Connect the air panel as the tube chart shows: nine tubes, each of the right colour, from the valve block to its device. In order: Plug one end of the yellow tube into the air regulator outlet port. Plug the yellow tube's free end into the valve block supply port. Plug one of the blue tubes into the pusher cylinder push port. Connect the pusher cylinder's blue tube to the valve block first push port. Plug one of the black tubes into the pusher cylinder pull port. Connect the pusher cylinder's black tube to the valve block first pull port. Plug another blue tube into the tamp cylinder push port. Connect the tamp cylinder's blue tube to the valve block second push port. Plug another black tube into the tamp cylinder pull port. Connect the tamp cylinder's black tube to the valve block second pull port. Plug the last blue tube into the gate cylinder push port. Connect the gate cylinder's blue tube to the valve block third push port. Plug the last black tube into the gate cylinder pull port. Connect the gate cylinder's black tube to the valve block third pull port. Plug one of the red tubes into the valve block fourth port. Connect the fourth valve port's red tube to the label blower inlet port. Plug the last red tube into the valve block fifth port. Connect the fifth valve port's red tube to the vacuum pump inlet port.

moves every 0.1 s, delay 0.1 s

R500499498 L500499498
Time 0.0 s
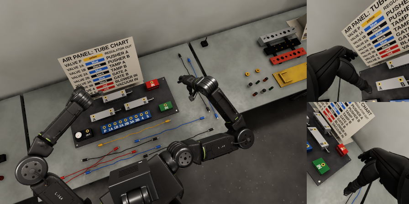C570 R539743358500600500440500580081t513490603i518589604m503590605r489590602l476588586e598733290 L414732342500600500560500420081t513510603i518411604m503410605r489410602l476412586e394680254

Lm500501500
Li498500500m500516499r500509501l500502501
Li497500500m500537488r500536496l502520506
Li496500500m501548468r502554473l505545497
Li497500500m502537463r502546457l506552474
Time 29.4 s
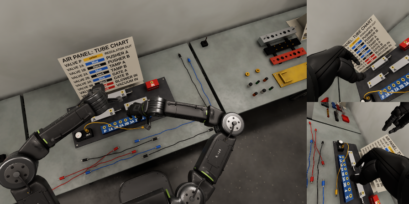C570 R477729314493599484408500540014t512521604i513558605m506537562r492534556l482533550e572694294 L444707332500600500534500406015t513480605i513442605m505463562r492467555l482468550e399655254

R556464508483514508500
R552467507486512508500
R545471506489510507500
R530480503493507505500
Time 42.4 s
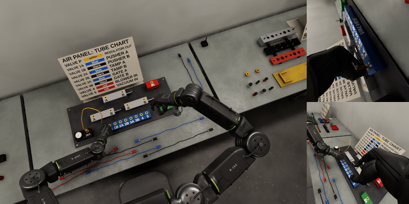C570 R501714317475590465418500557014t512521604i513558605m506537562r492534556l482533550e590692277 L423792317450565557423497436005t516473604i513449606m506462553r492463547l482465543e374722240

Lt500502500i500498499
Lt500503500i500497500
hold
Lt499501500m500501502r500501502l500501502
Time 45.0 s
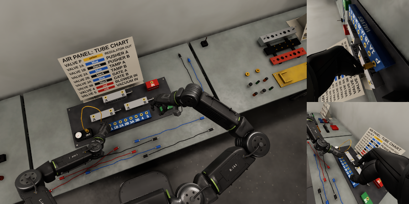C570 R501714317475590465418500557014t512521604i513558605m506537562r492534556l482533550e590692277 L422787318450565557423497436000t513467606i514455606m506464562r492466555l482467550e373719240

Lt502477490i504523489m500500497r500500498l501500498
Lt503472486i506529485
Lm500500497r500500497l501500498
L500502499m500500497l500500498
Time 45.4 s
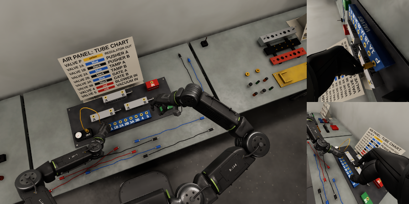C570 R501714317475590465418500557014t512521604i513558605m506537562r492534556l482533550e590692277 L422787318450565557423497436000t513464605i514457605m506464560r492466553l483467548e373719240

L500504499r500500498e502500503
L500506499m500500497r500500498l500500498
L499506498r500500498
L499507498m500500497r500500498l501499498
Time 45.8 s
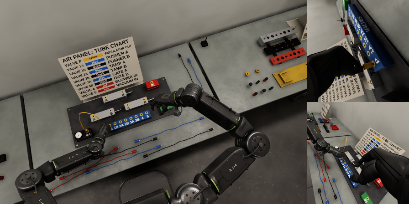C570 R501714317475591465418500557014t512521604i513558605m506537562r492534556l482533550e590692277 L422787318450565558423497436000t512464605i514457605m506464557r492467551l482467546e373719241

L499507498r500500498
L498507498499500500500r500499498l500499498
L498508497m500499499
L498508498m500499499
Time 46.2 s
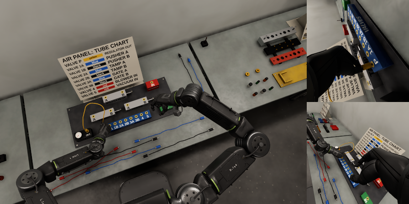C570 R501714317475590465418500557014t512521604i513558605m506537562r492534556l482533550e590692277 L422788318450565558423498436000t511463605i514457605m506464554r492466549l483466544e373720241

L498508498r499499499l500499499
L498508498m500499499
hold
Lr500499499
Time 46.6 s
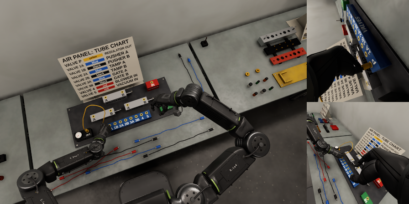C570 R501714317475590465418500558014t512521604i513558605m506537562r492534556l482533550e590693277 L422789318450565558423497436000t511463605i514457605m506462553r491465547l482465543e373720241

hold
hold
Lr500499500
hold
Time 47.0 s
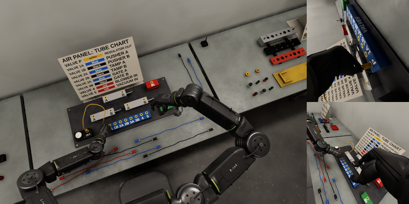C570 R501714317475590465418500557014t512521604i513558605m506537562r492534556l482533550e590693277 L422789318450565558423497436000t511463605i514457605m506462553r492464547l482465543e373720240

hold
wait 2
L499500499
L500496500t505475487
Lt504482491i504519490m500501502r500500501l500501501
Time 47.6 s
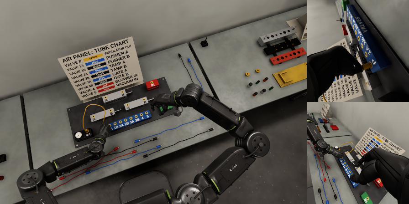C570 R501714317475590465418500557014t512521604i513558605m506537562r492534556l482533550e590693277 L422789318450565557423497436000t511463605i514457605m506462553r492464547l482465543e373720241

L500496500t503496497i501505497m500502506r500502503l500501503
Lt502506500i499494500m500500507r500501505l501502506
Lt502508500i499493500m500500508r500501504l500501504
Lt501508500i499492500
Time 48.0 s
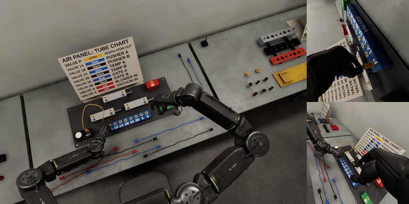C570 R501714317475590465418500557014t512521604i513558605m506537562r492534556l482533550e590693277 L422788318450565557423497436000t513468604i514453605m506463560r492465551l482467547e373719241

Lt500505500i499496500r500500502l500500501
Lt500501500i500499500l500500501
R499502499 L501499498t500504500i500496500
R496514497 L506491492t500507500i500493500r500500502l500500501
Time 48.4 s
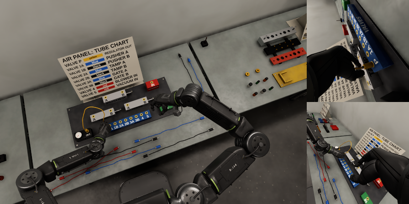C570 R501714317475590465418500557014t512521604i513558605m506537562r492534556l482533550e590692277 L422788318450565557423497436003t513472604i513450605m506463563r492465553l482467548e373719241

R493529493 L512479484l500500501
R490545490499504501500 L517465479497498497500
R489556488497507503500 L518454476493495493500r500501501l501500501e492473502
R488563487495512505500 L507448474488491488500e486464496
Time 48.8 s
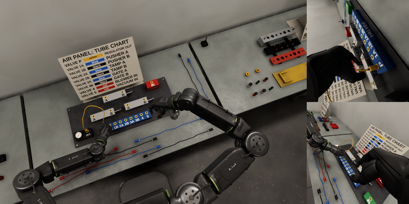C570 R498726315473590465420500560014t512521604i513558605m506537562r492534556l482533550e591695276 L427779312451568554424497435014t513479604i513443605m506463563r492465555l482467549e371715240

R488567487494515506500 L493447471485489485500e480458486
R487568486494518507500 L475454468482487482500e472459469
R486569485494520508500 L463462465481486480500e469461456
R486568485494521509500 L456470464481486478500e469466445
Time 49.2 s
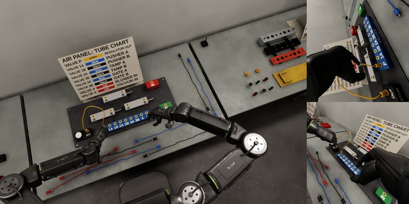C570 R494749311460585465433499574014t512521604i513558605m506537562r492534556l482533550e592700274 L422764302459585534433498426014t513479604i513442605m506463563r492466555l482467550e363702232

R487568485494521510500 L453474464482486477500
R487568484495520511500 L453476465483486476500
R487568484496519511500 L453477465484485475500
R487565484496517510500 L453477465486485474500
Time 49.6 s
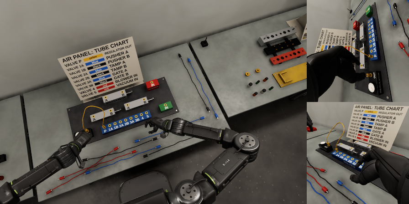C570 R489772307443577471452498588014t512521604i513558605m506537562r492534556l482533550e590710275 L407756289480597511445498417014t513479604i513442605m506463563r492466555l482467550e354694211

R488560486497515509500 L452478465487485474500
R490552490498512506500 L451478464488486474500
R491544493499509504500 L450478462488486473500
R494529496500506502500 L450477462490487474500
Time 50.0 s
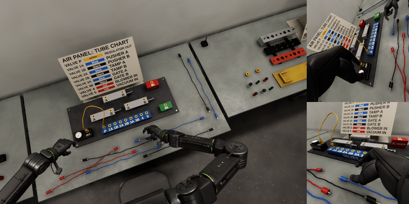C570 R485788303434571476463497593014t512521604i513558605m506537562r492534556l482533550e587726270 L394750279505600497457499410014t513479604i513442605m506463563r492466555l482467550e353693195

L450478462491487475500
L454480465493489478500
L460482469495491482500
L474488479497495488500
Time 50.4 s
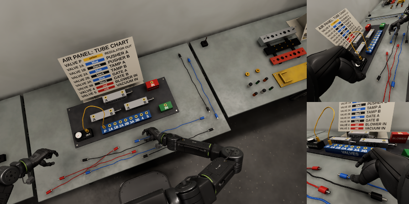C570 R483794303432570479467497594014t512521604i513558605m506537562r492534556l482533550e585734265 L377742266536593490471500404014t513479604i513442605m506463563r492466555l482467550e355695175

L486493488
L496498496499499498500
hold
hold
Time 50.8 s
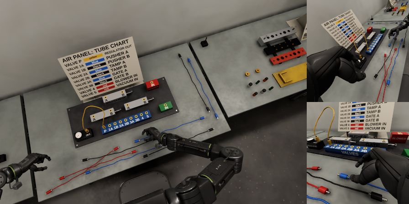C570 R483794303432571479467497594014t512521604i513558605m506537562r492534556l482533550e584734265 L374741263541591489474500404014t513479604i513442605m506463563r492466555l482467550e356695172

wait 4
L502500499
hold
hold
L501499499
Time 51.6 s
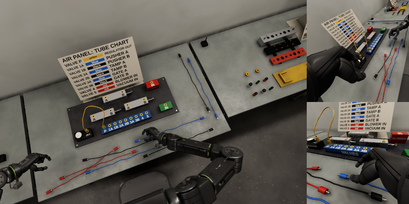C570 R483794303432571479467497594014t512521604i513558605m506537562r492534556l482533550e584734265 L374741263541591489474500404014t513479604i513442605m506463563r492466555l482467550e356695172

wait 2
R490504496
R480510492e485517502
R472516489
R473519490
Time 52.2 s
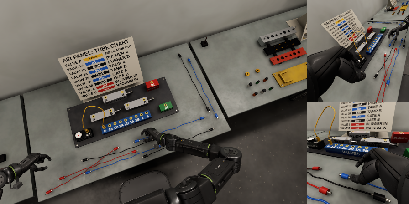C570 R481795302432570479467497594014t512521604i513558605m506537562r492534556l482533550e583736265 L374741263541591489474500404014t513479604i513442605m506463563r492466555l482467550e356695172

R480522492500500499500
R488522495
R495520497
R499515498
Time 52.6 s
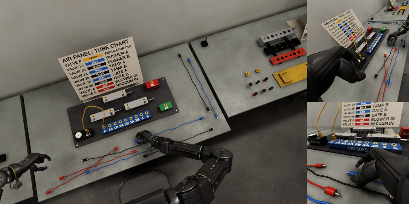C570 R473802300433571479467497594014t512521604i513558605m506537562r492534556l482533550e576744265 L374741263541591489474500404014t513479604i513442605m506463563r492466555l482467550e356695172

R500509499
hold
hold
Rt498502500i500498500
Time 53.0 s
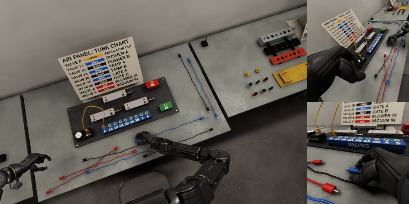C570 R472806299433571479467497594014t515521604i513558605m506537562r492534556l482533550e574746264 L374741263541591489474500404014t513479604i513442605m506463563r492466555l482467550e356695172

Rt498504500i500496500
hold
R501502499t498504500i500495500
Rt498504500i500495500
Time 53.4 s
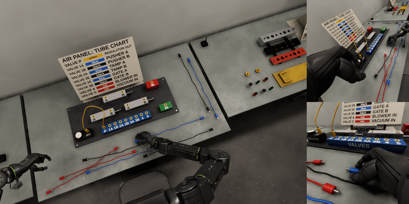C570 R472806299433571479467497594010t515524604i513555606m506537562r492534556l482533550e574746264 L374741263541591489474500404014t513479604i513442605m506463563r492466555l482467550e356695172

Ri500495500
Rt498504500i500493500
Rt498505500i500493500
Ri501492499
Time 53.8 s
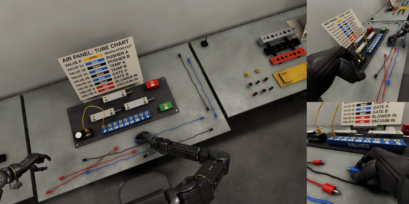C570 R472806300433571479467497594005t515527605i513552607m506537562r492534556l482533550e574746263 L374741263541591489474500404014t513479604i513442605m506463563r492466555l482467550e356695172

Rt498504498i500493497r500500499
Rt499509496i502487495m500499498r500500498l500500499
Rt499515494i502483493m500500497l500500498
Rr500500497
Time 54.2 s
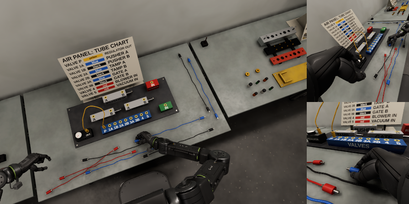C570 R472806299433571479467497594003t515527604i514550606m506537560r492534554l482533549e574746263 L374741263541591489474500404014t513479604i513442605m506463563r492466555l482467550e356695172

Rm500500497l501500498
R502503499m500500497r500500498l501500498
Rr500500498
hold
Rt500515495m500500498r500500498l500500498
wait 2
R499488498501499498500m500500498r500500498l500501498
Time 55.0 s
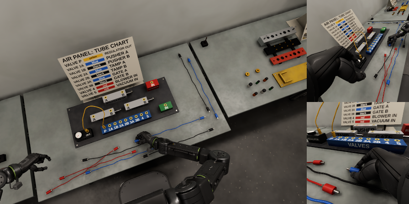C570 R472806299433571479467496594003t514527604i513549606m506537556r492534550l482533545e574746263 L374741263541591489474500404014t513479604i513442605m506463563r492466555l482467550e356695172

R493473496501498497500
R477459490503494493500
R462457483504490489500
R448462476506486485500t501515495m500501499r500501499l500501499e462495544
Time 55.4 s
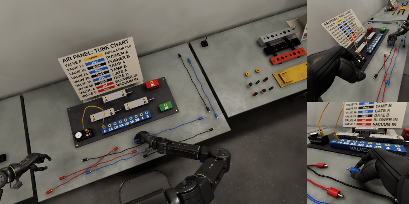C570 R468797298437574478464496593003t514528604i513549606m506537554r492534549l482534543e573743270 L374741263541591489474500404014t513479604i513442605m506463563r492466555l482467550e356695172

R441468472508483484500e446500544
R437473470510482483500e434503541
R436475470511481482500e424502537
R435475469512481482500r500501499e415498532
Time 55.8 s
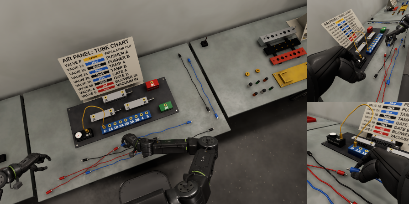C570 R449787289456587476447496585004t514528604i513549606m506538553r492534548l482535542e553744284 L374741263541591489474500404014t513479604i513442605m506463563r492466555l482467550e356695172

R437474472514480482500
R446472488515479483500
R460472508517479483500
R486477532518479484500
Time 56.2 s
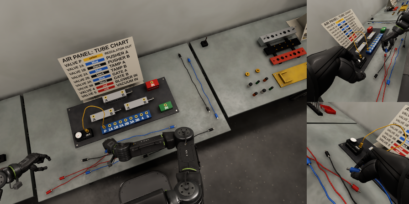C570 R429780283480597483428497569004t514528604i513549606m506538553r492535547l482535542e527739293 L374741263541591489474500404014t513479604i513442605m506463563r492466555l482467550e356695172

R510484548519479485500
R528489557520479487500t501513496i502487495r499501500
R535491560521479488500t501508497i501492497e526462519
R535493561522478490500t501508498m500499500l500500501e527465515
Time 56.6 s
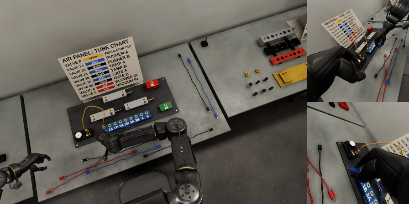C570 R432774299500600503413498549004t514527604i513550606m506538553r492536547l482535542e529726300 L374741263541591489474500404014t513479604i513442605m506463563r492466555l482467550e356695172

R530494562523479491500t501507498i501493498m500499501r500500501e525468512
R520495564523479492500t501508498i501492498
R509496566523480493500t501510497i502490497
R494497566522480495500t501511497i502489496 L501499500
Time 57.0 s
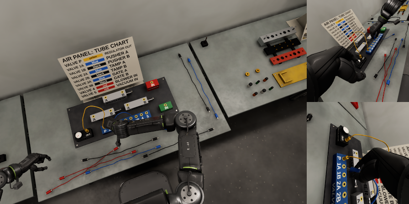C570 R441773321506595529403499526004t514527604i513550606m506537554r491536548l482535543e535716304 L374741263541591489474500404014t513479604i513442605m506463563r492466555l482467550e356695172

R481498564522480497500t501512496i502487495m500500499r500500499
R471499561521481498500t501514496i502486495
R466501559521482499500t501516495i503485495e457493500
R464504555519484501500t499515495i503484494e451494497
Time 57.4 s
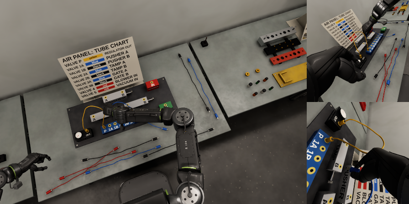C570 R435772343501585552400500503003t515527604i513550606m506537553r491536547l482535543e525713305 L374741263541591489474500404014t513479604i513442605m506463563r492466555l482467550e356695172

R467509550517485502500
R473514540514488502500t499515495
R480519530511491502500
R488520519508495502500e462514486
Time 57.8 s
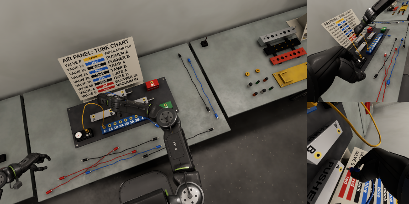C570 R425775359492575565401500487003t514528604i514550606m506537553r491536547l482535543e513711304 L374741263541591489474500404014t513479604i513442605m506463563r492466555l482467550e356695172

R493520511
R498517503
hold
Rt501514495
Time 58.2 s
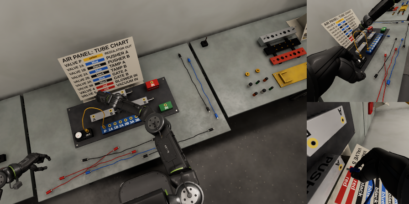C570 R421782365488571570401500483003t513528604i514550606m506537553r491536547l482535543e502717299 L374741263541591489474500404014t513479604i513442605m506463563r492466555l482467550e356695172

Rt500509497i501488496l500500499
Rt500507498i501491497
Rm500500501r500500501l501500500
Ri501491497l501499501
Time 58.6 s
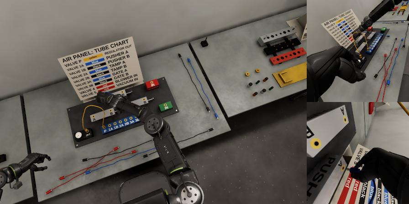C570 R421782365488571570401500483004t513527604i514550606m506537553r492536547l481535542e502718299 L374741263541591489474500404014t513479604i513442605m506463563r492466555l482467550e356695172

hold
R502499498
hold
hold
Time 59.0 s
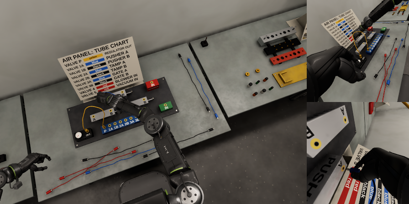C570 R421782365488571570401500483004t513527605i513550606m506537554r492536548l482534543e502718299 L374741263541591489474500404014t513479604i513442605m506463563r492466555l482467550e356695172

hold
hold
hold
R503500497498500500500
